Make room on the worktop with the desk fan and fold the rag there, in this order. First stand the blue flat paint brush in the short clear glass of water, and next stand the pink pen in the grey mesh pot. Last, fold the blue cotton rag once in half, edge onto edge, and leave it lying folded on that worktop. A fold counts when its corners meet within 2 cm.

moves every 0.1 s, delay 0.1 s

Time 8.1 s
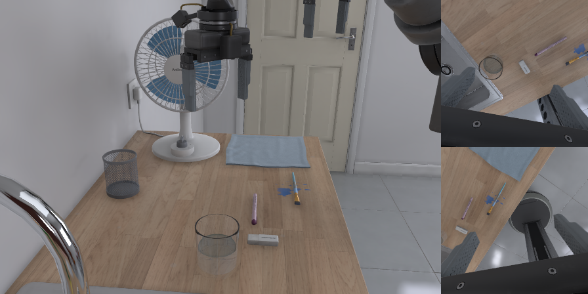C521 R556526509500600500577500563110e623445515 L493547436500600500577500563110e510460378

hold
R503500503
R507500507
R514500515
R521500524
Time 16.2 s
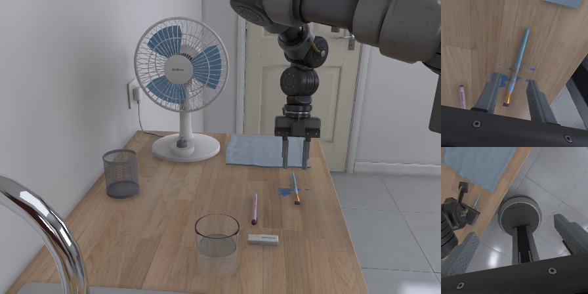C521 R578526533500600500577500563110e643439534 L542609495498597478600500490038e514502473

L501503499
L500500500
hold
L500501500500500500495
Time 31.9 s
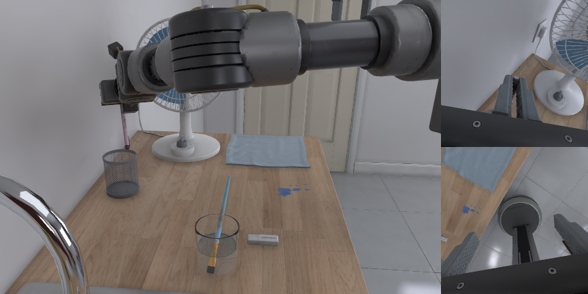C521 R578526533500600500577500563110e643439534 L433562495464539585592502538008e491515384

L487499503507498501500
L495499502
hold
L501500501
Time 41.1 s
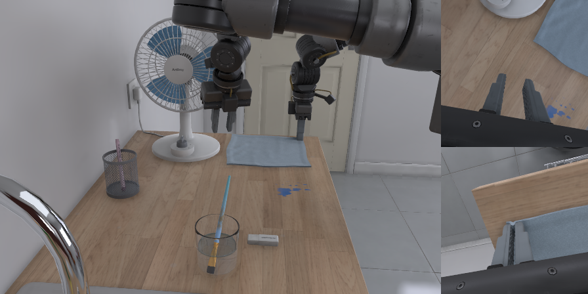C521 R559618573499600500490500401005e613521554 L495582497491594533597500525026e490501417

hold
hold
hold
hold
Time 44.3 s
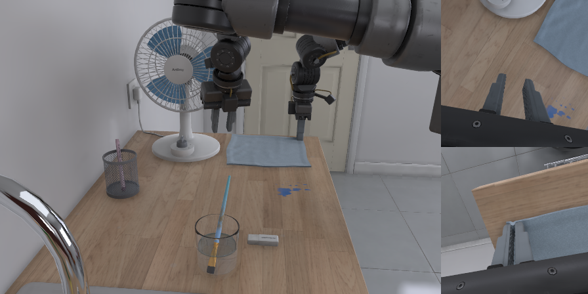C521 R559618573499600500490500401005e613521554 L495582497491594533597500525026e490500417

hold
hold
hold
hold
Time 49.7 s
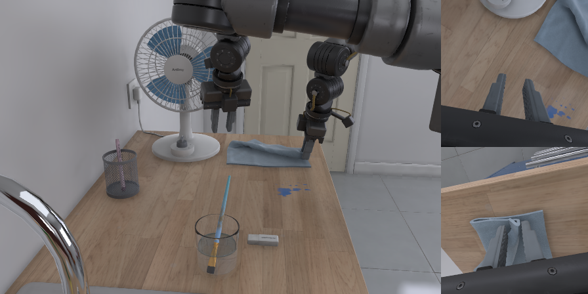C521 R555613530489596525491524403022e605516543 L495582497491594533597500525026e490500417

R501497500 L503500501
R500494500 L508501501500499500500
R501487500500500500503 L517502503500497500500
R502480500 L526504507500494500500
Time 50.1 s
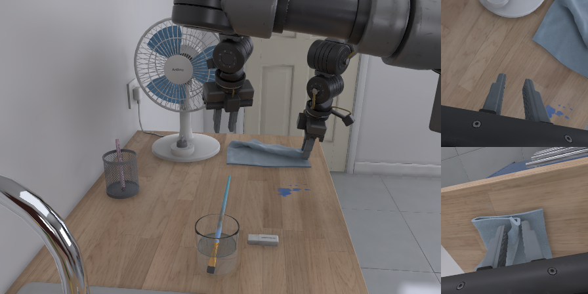C521 R555612530489596525491524403022e605515544 L497583498491594533596500526026e490500418

R508475499500500500504 L534506513500492500500
R518475497e508479510 L537508521500490500500
R529476493e510470510 L536510530500489500500
R540477490e511466509 L531513537500489500500e518502557
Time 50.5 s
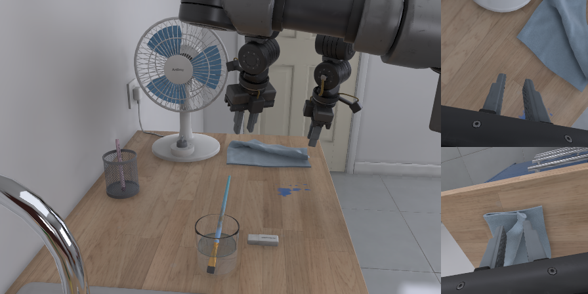C521 R560602529488596525491524403026e607508546 L511585504487594532592500538026e491501429

R547479489e512463507 L524515542500490500500
R548479488e511462503 L516514545500491500500
R548479488 L511515548500492500500
R546480488e510469500 L506515548500493500500
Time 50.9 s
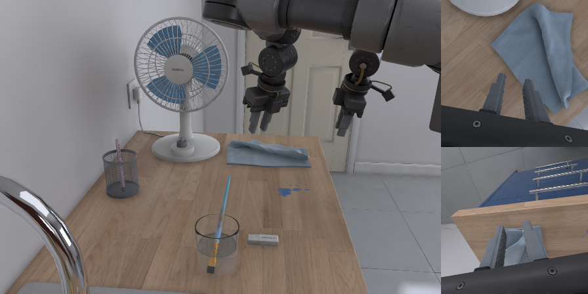C521 R579592524488596526491524404026e612493549 L520592522483594529586500551026e500503452

R539483490e507469494 L503515549500493500500
R529488493e504476492 L501515549501494501500
R517493496 L499515549501495501500
R507497498 L496514549501495500500
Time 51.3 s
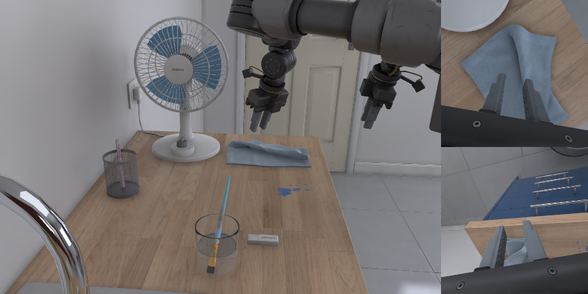C521 R594586521488596526491525404026e615481547 L522598543480594527581500559026e511509470

L494515548500495500500
L494516545500495501500
L495517538501496501500
L496516527
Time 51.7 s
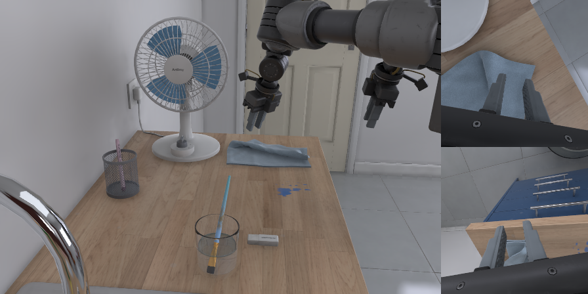C521 R594586520489596525491524403026e615480547 L520605562478594525576500565026e529517486

L496514516501499501500
L497511508
L498506503
L499503500500500500500
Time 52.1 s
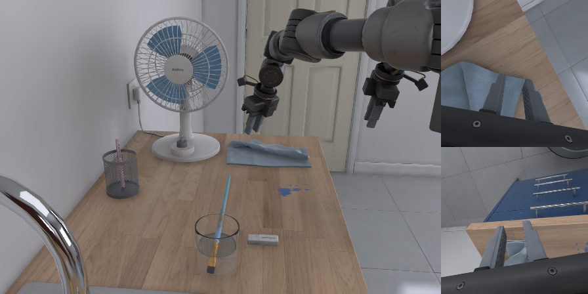C521 R594586520489596525491524403026e615480547 L519610568477594526575500566026e542525493

hold
hold
hold
L499505500500499500500
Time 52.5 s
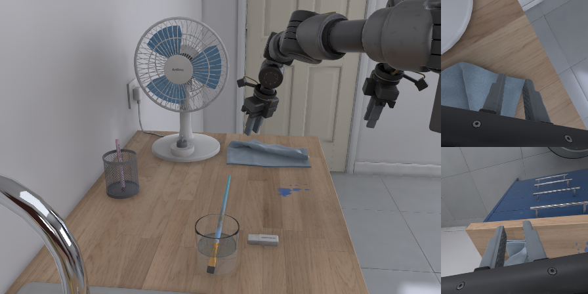C521 R594586520489596525491524403026e615480547 L519611568477594526575500566026e543526493

L500511500500498500500
L500515500500497500500
L501515500500497500500
L501511500
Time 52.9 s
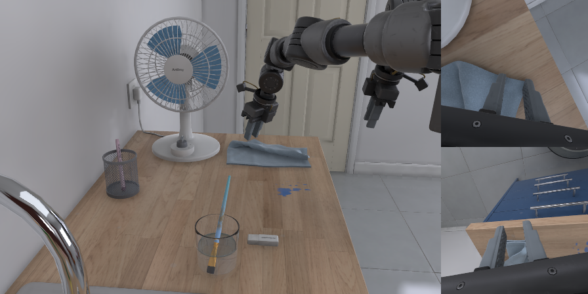C521 R594586520489596525491524403026e615480547 L519615568477594525573500569026e546529494

L500507500
hold
L500502499
hold
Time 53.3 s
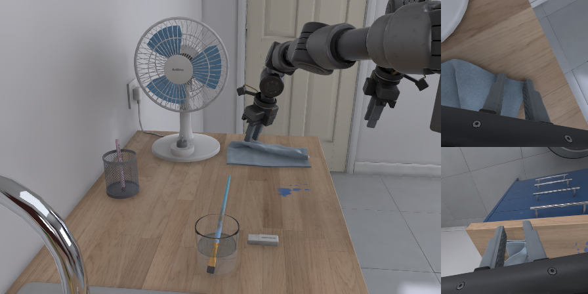C521 R595586520489596525491524403026e615480547 L519617568476594525572500569026e550532495

hold
L499502498500500500494
L498503498500500500490
L497503497
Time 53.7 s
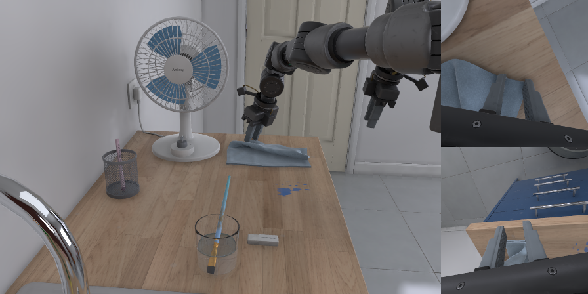C521 R595586520489596525491524403026e615480547 L519617568476594525572500569025e548532494

L497503497500500500491
L497503496
L497503497
hold
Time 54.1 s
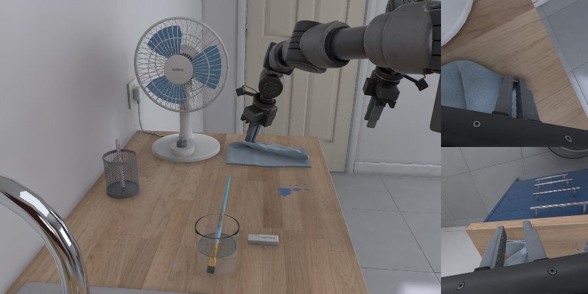C521 R595586520489596525491524403026e615480547 L518617567476594525572500569007e545531493

hold
L499503498499500500495
hold
L499502499
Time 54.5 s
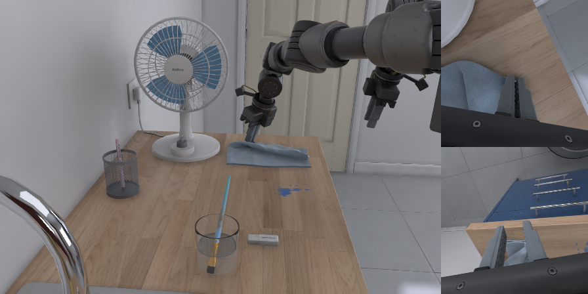C521 R595586520489596525491524403026e615480547 L518617567476594525572500569003e545531493

L499499498
L498495498
L496488497
L496483496
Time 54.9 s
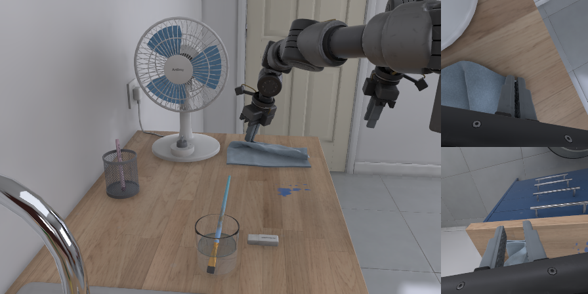C521 R594586520489596525491524403026e615480547 L517616567476594524572500569003e543530493

L497484496e486483495
L498489497
L499494499
hold
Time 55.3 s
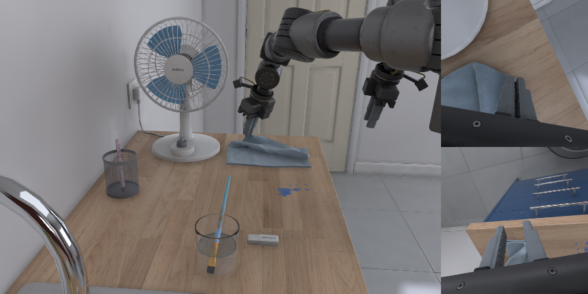C521 R594586520489596525491524403026e615480547 L516610565476594525572500569003e538524491

hold
hold
hold
L500495497500499500500
L499490494499498500500
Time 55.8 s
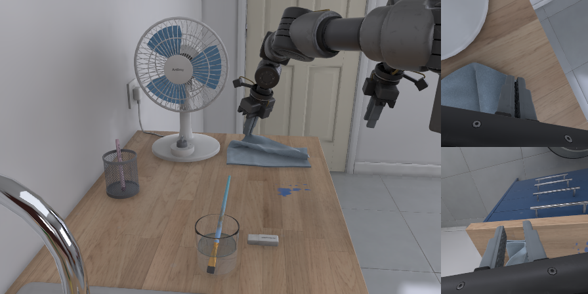C521 R594586520489596525491524403026e615480547 L516610565476594524572500569003e538524491

L497483490498497500500
L496478486497496500500
L495476482497495500500
L495478477497495500500
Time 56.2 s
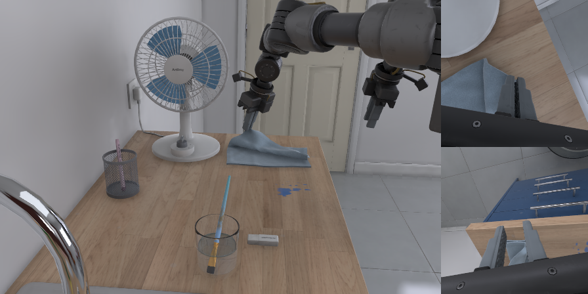C521 R594586520489596525491524403026e615480547 L515604561475594521569502572003e534519489

L494485473496494500500
L492493471496494500500
L489501470496495500500
Re500499500 L488508469497496500500e480499483
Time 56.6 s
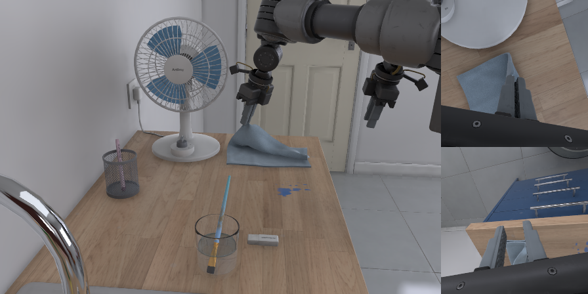C521 R594586520489596525491524403026e615480547 L512597551473595515563506577003e525513483

L488514471497496500500
L488517474497496500500
L490520477498497500500
L491521480499498500500
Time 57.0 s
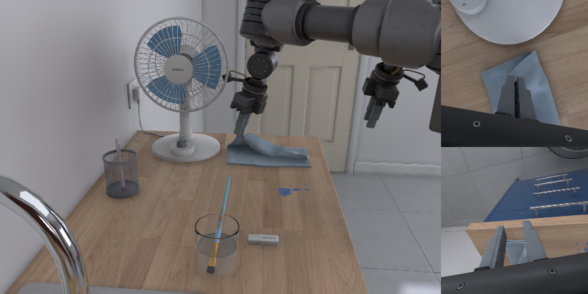C521 R594586520489596525491524403026e615480547 L507602539472596509559509580003e518514477

L493520485499499500500
L494518489
L496513493
L498509496
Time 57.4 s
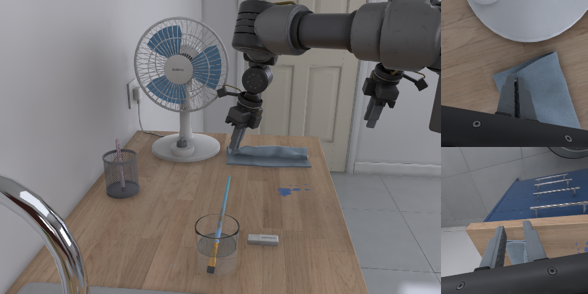C521 R594586520489596525491524403026e615480547 L503610532472596508558510581003e514519473

hold
hold
hold
hold
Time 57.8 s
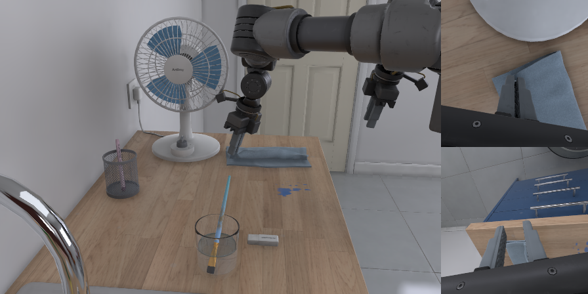C521 R594586520489596525491524403026e615480547 L503613531472596508558510581003e513521472

L499500500
L498500500
L496500500
L494500500
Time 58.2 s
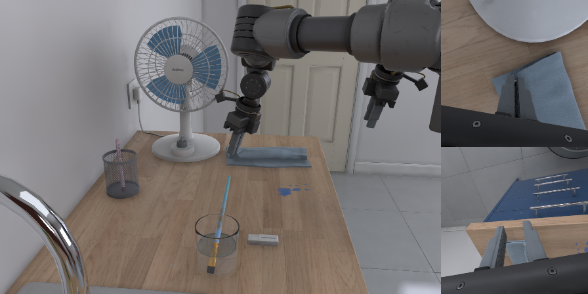C521 R594586520489596525491524403026e615480547 L502613531472596508558510581003e513521472

L495500500
L497500500500499500519
L498500500
hold
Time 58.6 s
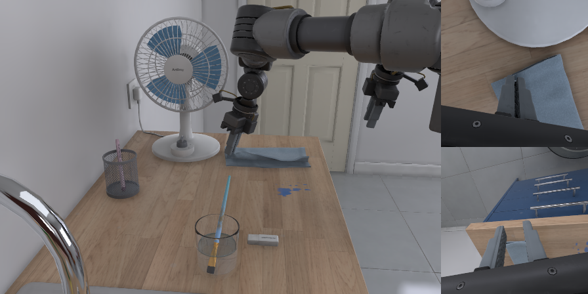C521 R594586520489596525491524403026e615480547 L500613531472596508558510581005e513521472

hold
L501499500
L501496500
L501491500500500501504
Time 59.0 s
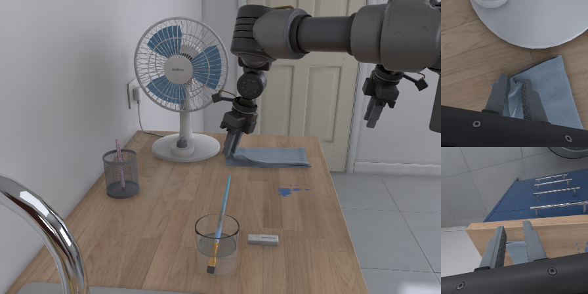C521 R594586520489596525491524403026e615480547 L500613531472596507557510581022e513521472

L501485500
L503478502500500500509e499484499
Re500500500 L507473504e501479502
L511470507500500500506
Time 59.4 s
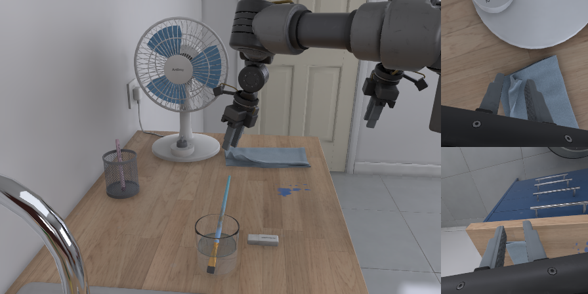C521 R594586520489596525491524403026e615480547 L501607532471596508557510581031e513517472

L515468510
L516468512500500500503
L513475509
L509483506
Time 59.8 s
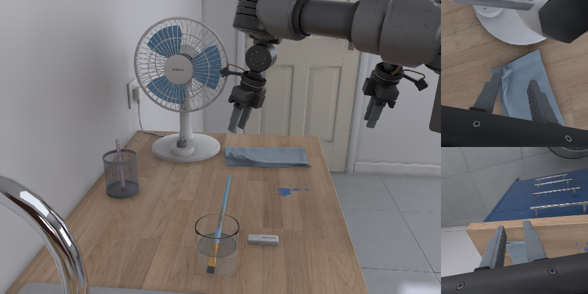C521 R594586520489596525491524403026e615480547 L506594536471595508557510581040e515509474

L504492503
hold
hold
hold
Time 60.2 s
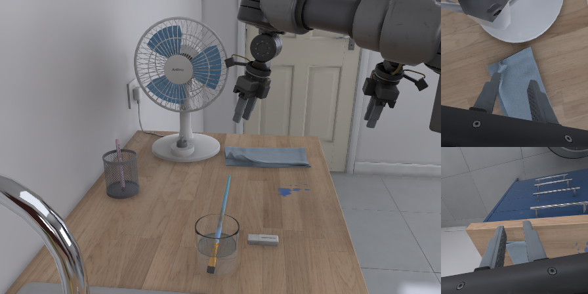C521 R594586520489596525491524403026e615480547 L509589537472596508557510581040e517506476

L497509502500502501490
L493520505500505502472
L490531508501507503500
L488537510501508504468
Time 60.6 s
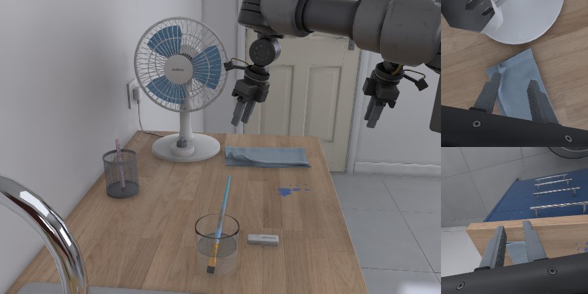C521 R595586520489596525491524403026e615480547 L507594538471595509560511579040e517509476

L490537507501506503500e504521503
L493532503501504502500
L497525498
L500521494500501501500
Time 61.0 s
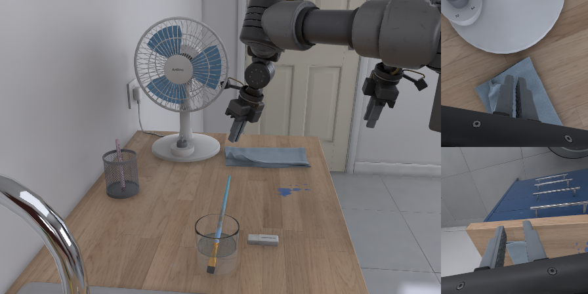C521 R594586520489596525491524403026e615480547 L503608541468594512566513574006e519518478

L500514488
L499507483
L499502480
L500500478
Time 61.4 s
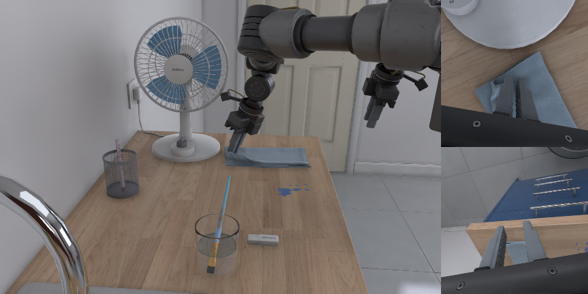C521 R594586520489596525491524403026e615480547 L503614537467594512566513574006e516522475

L500500477
L500499478
L499497479e487492485
L500494480500500500511
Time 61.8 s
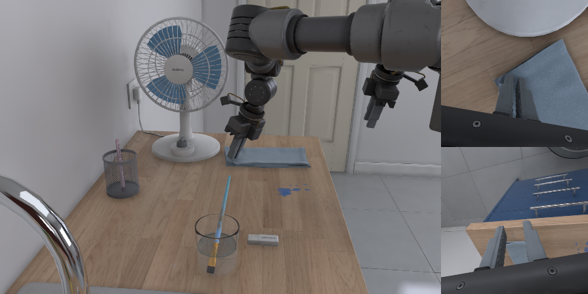C521 R594586520489596525491524403026e615480547 L503614527467594513566513574006e510521468

L502483483500500499500
L505472488499501498526
L510462496497502496500
L516459501496503494515
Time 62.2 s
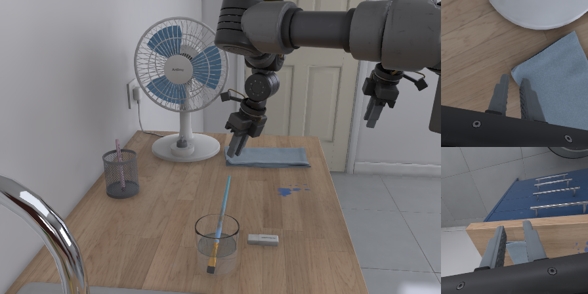C521 R594586520489596525491524403026e615480547 L503608520468594513567513573025e505515462

L516463504496502494500e503473502
L513472504497502495500e505475504
L507485502498501497500e504484503
L503495500
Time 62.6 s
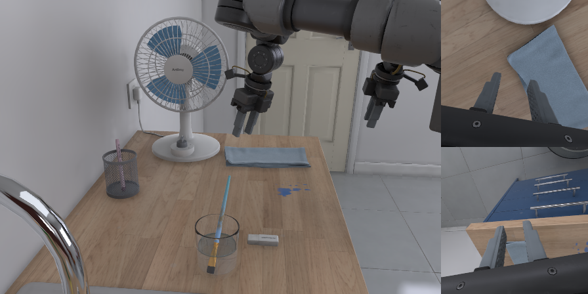C521 R594586520489596525491524403026e615480547 L510593521476597510570510570040e506504462

hold
hold
L495507502502501499492
L490515505505503499476
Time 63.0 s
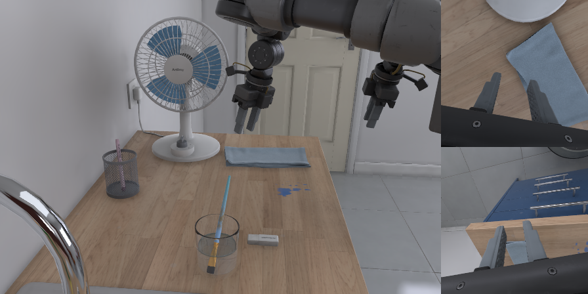C521 R594586520489596525491524403026e615480547 L510592521477597509571510570040e506503463

L484524506507504498500
L481529506509505497476
L481532506509505497500
L484531505508504498500
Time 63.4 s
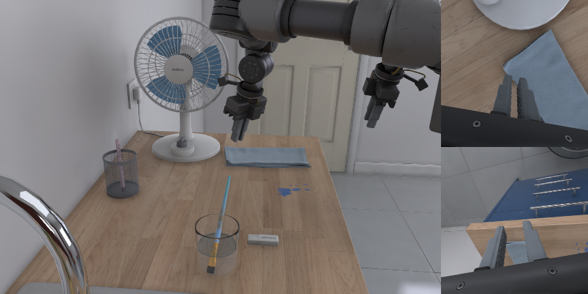C521 R594586520489596525491524403026e615480547 L505601524481596519575502567004e502510457

L491527502505503498500e495520490
L496523499e498515495
L499518497e499509497
L500514496
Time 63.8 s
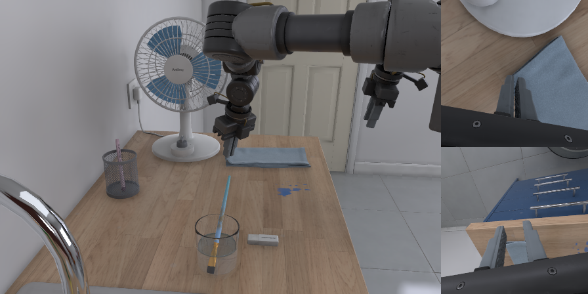C521 R594586520489596525491524403026e615480547 L500612525484595526577495563004e500519453

L499508498
L500506498
hold
L500500499
